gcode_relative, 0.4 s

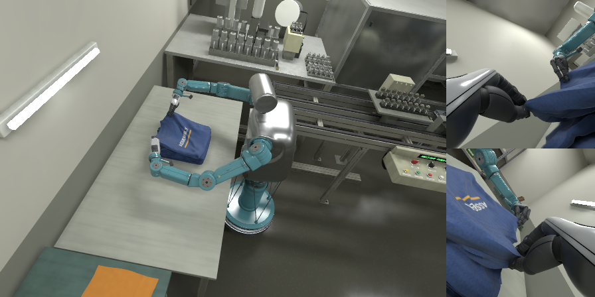R 671 -121 140, 24 45 -86, -3 89 46, 0, tips 15 36 126, 21 50 126, 7 52 127. L 687 136 141, 36 -77 -53, -23 48 -85, 0, tips 14 -42 125, 21 -53 126, 5 -44 124. Base. Camera 267 1103 1219, 1 -69 -73, -98 -15 13

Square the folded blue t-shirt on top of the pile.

T1 G91 G1 X3.2 Y-1.1 Z-1.1 A1.0 B-0.8 C0.4 S0.0
T2 G91 G1 X2.7 Y0.0 Z-1.9 A0.0 B0.0 C0.2 S0.0
